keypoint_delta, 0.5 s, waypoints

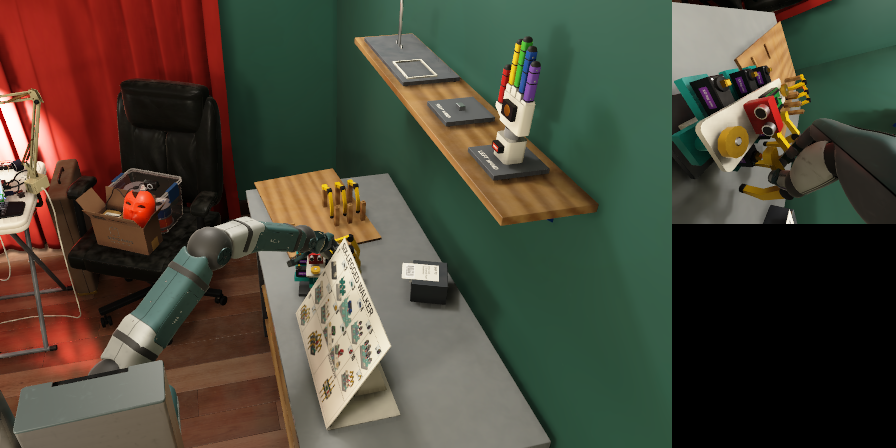R 17 1138 1407, 57 82 3, 2 -5 100, 0, tips 18 38 124, 16 58 125, 7 45 63. Base. Camera 1258, 0 58 81, 100 0 0

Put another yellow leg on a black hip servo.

R493504501512492497509494497t501526488i506472486m500500500 B500500500
